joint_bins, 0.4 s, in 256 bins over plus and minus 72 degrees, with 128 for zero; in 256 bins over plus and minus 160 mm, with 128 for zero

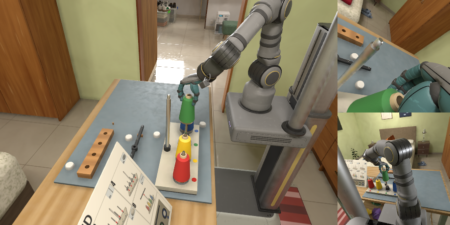R joints -22 6 32 107 -41 73 104, 368 235 241, -1 1 -100, 81 -59 -1, 34, tips 13 15 105, 18 62 105, 3 62 105. Torso joints 530. Base. Camera 373 889 662, 7 -80 -59, -99 -11 3

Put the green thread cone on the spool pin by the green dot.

125 139 126 138 117 116 145 62 128 128 128 128 128 128 128 128 128 128 128 128 128
